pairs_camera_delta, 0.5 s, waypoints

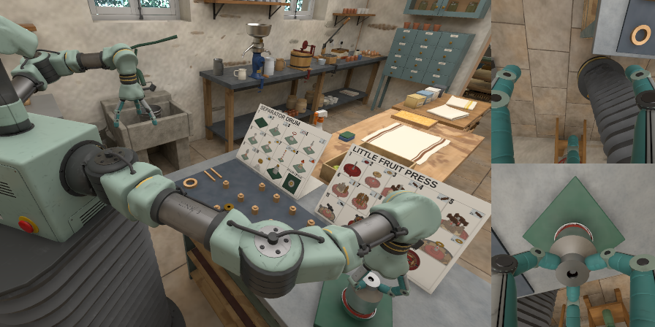R 296 287 592, -3 82 57, -17 56 -81, 34, tips 0 -26 132, 21 12 131, -21 12 131. L -448 -183 1017, -4 83 55, 96 19 -21, 142, tips 0 82 147, 71 -41 147, -71 -41 147. Base. Camera 1550, 4 -83 -55

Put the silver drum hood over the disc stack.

R: position x=-1 y=+14 z=+9 rotation rx=+0.1 ry=+0.1 rz=+0.0 grip=-15 thumb thumb_x=+0 thumb_y=+13 thumb_z=-8 index index_x=-15 index_y=-10 index_z=-10 middle middle_x=+15 middle_y=-9 middle_z=-9 | L: position x=+0 y=+0 z=+0 rotation rx=+0.1 ry=+0.0 rz=+0.0 | base forward=+0 left=+0 turn_left=+0.0
